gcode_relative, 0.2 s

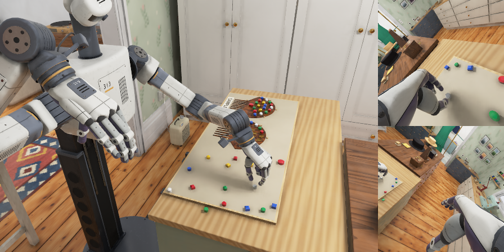R 400 -400 442, 0 0 -100, 100 0 0, 96, tips 15 -12 123, 21 106 124, 4 106 125, -13 107 122, -28 104 102. L 634 42 49, 0 0 -100, -94 34 0, 11, tips 15 -29 124, 15 -65 125, 6 -43 74, -10 -40 66, -22 -39 59. Base. Camera 738 -768 759, -34 78 -52, 92 38 -4

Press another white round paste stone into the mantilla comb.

T2 G91 G1 X-0.1 Y-0.8 Z-3.3 A0.0 B0.0 C0.0 S10.7
